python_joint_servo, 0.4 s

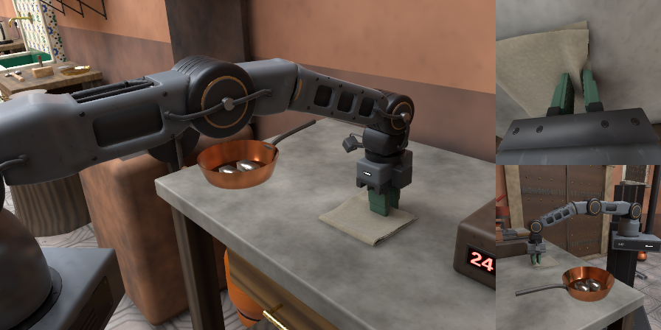R joints 52 79 34 0 65 -96, 461 -506 16, 3 -3 -100, 70 -71 4, 17. Torso joints 513. Camera -303 -388 452, 90 16 -41, 14 -99 -8
arm.servo_j([0.903, 1.382, 0.585, 0.007, 1.132, -1.683])
arm.gripper.move(0.017)
torso.move(0.513)

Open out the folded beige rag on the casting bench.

arm.servo_j([0.921, 1.385, 0.580, 0.007, 1.133, -1.702])
